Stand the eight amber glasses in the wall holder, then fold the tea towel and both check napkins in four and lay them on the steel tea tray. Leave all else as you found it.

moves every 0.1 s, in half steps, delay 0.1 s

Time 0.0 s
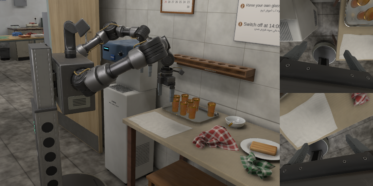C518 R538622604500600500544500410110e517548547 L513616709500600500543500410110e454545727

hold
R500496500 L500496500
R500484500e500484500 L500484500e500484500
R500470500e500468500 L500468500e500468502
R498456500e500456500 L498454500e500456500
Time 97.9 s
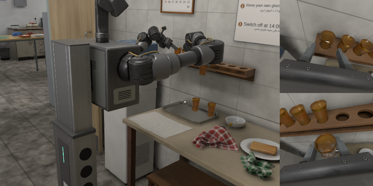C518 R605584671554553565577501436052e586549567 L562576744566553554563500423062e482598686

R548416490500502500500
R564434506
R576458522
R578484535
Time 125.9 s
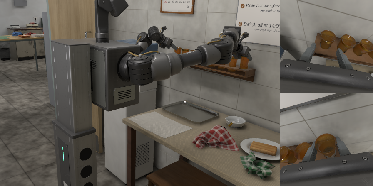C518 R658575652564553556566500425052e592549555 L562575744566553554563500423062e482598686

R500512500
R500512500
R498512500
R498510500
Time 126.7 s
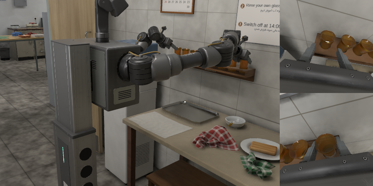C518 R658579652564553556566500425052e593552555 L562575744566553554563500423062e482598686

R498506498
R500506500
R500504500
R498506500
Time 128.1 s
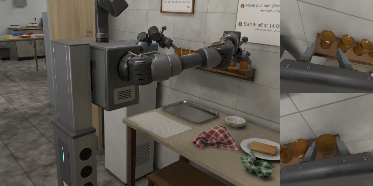C518 R658580652564553556566500425053e593553554 L562575744566553554563500423062e482598686

hold
hold
hold
R491496493
R484492486
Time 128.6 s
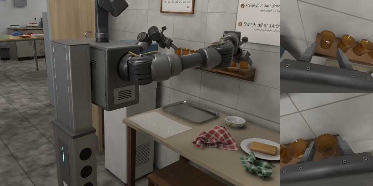C518 R658580652564553556566500425062e593553554 L562575744566553554563500423062e482598686

R475488476
R467486471
R464486467
R466486467
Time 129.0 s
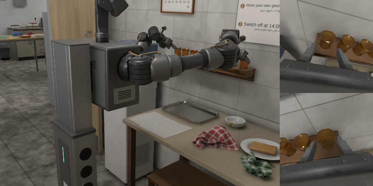C518 R652578646564552556566500425062e595552546 L562575744566553554563500423062e482598686

R473490474
R480494481
R489496492
hold
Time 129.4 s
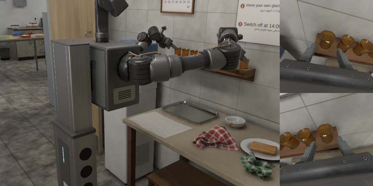C518 R647576642564553556566500425062e596552542 L562575744566553554563500423062e482598686

hold
hold
hold
R496504497498498500500 L503498494502502500500
R490510497496496499503 L506498489506506499503
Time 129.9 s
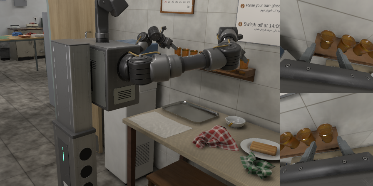C518 R647576642564553556566500425062e596552542 L562575744566553554563500423062e482598686

R486516496494494499500 L511498479510510497500
R482522496492492501497 L514498474514512498497
R476526495488488500500 L517498464518516498497
R473532492486486498497e502496488 L520498458523520497497
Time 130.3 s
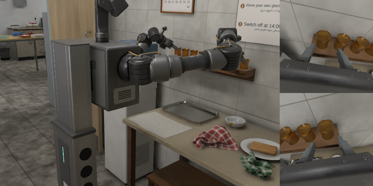C518 R645579641561555557569497428065e597553541 L564575740569548553559505419063e481601685

R469536492484484498500e502502488 L523500451523522497500
R465542489482482500497e503504494 L523504445524524499500
R463546489480480499497 L524508441524528501500
R461546489480478499500 L522514438524528501500
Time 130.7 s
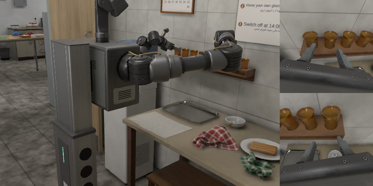C518 R637588639555562557578487439062e597554539 L569575728579538548544520412062e479608683

R459548489480478499497 L519518436522530503497
R457548488480478499500 L517524436522530505500
R459548489480478499500 L513530435519530507497
R459550487478478499497 L511538433519530509500
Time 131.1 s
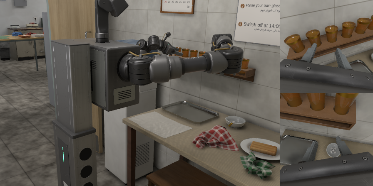C518 R630596637547568555585480452055e598555538 L572579717586533538527534410056e478612681

R459550487480478499500 L508542437517530510497
R459548489480478501497 L506546438516530514500
R459548489480478501500 L500552439514530516500
R459548487480478501500 L496558439514530518497e484500514
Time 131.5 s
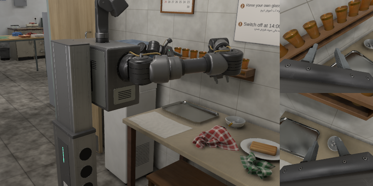C518 R621608634538577551592473472049e598558539 L574589701590537521501548412050e477617678

R459548487482478502500 L491562444513528520500e472492531
R457548486482478502497 L489564448511528522500e468484540
R457550486480478501500 L482570451509526525500e468478542
R459548487480478501500 L478576455508524527497e472472543
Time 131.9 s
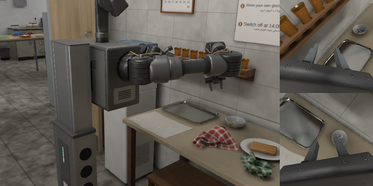C518 R612619632529584545595472491046e597560541 L572602690587548507477555419047e471615685

R459548487480476501500 L473576460508522529500e474468541
R458550484482476502497 L471576464508522529497e479464538
R457548486481478504500e495500520 L466574469506518531500e485460534
R460548485481478504497e493488523 L461576475506516533500e492460529
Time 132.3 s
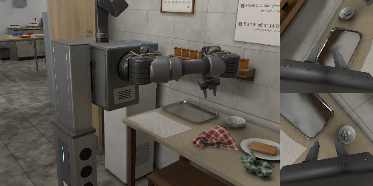C518 R604628629522590538596472509043e597562543 L567616682578563499456553427041e467610691

R460546485481478504500e493492525 L458574478505514535500e497458526
R458548484481478504500 L454574482503514535497e497454526
R458550484481478504500 L451572485503510537500e501448524
R458550484479478503497 L447570491503506537500e505444521
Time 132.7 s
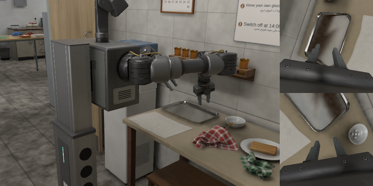C518 R595639626514595527593478530040e595563549 L557634677558581494435541436038e465599698

R460550485479478505500 L444564495503504537500e510444515
R458548484481478506497e487500535 L440564496503504537497e513448512
R460546485483478506500e487498535 L440560498503502537500e519450507
R460544483483478504500 L437554502503500537500e524452501
